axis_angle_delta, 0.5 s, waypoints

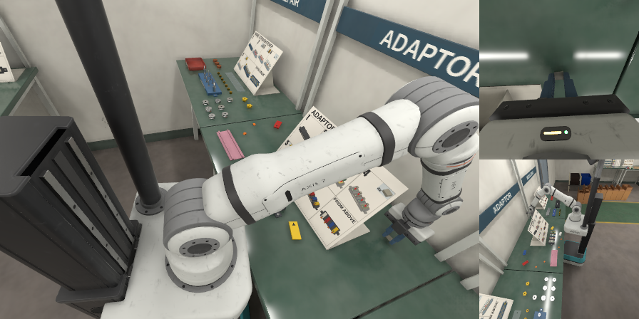R 672 61 829, 0 0 -100, 31 -95 0, 18. Base. Camera 91 -209 1480, 12 70 -70, 99 -10 7

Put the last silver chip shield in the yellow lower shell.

position: -11.6 -7.8 6.0; rotation: 0.59 0.78 -0.23 2.0; gripper: 0.1
